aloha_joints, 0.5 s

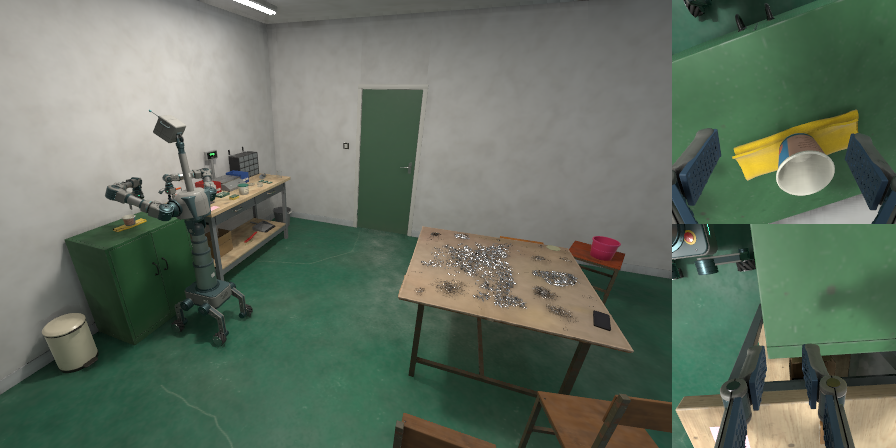R joints 118 50 -102 114 -74 89 -23, 433 -206 1043, 1 0 -100, 100 -7 1, 30. L joints 121 23 -103 96 109 -91 46, 483 79 1079, 6 11 -99, 38 92 12, 95. Torso joints 334. Base. Camera -1779 1772 1958, 30 -87 -39, -94 -33 1
[2.105, 0.410, -1.799, 1.674, 1.906, -1.584, 0.809, 0.99, 2.052, 0.865, -1.786, 1.996, -1.285, 1.561, -0.400, 0.31, 0.334, 0.000, 0.000, 0.000]

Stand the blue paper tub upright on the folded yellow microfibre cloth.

[2.108, 0.412, -1.802, 1.679, 1.915, -1.587, 0.811, 0.99, 2.052, 0.865, -1.786, 1.996, -1.285, 1.561, -0.400, 0.31, 0.334, 0.000, 0.000, 0.000]
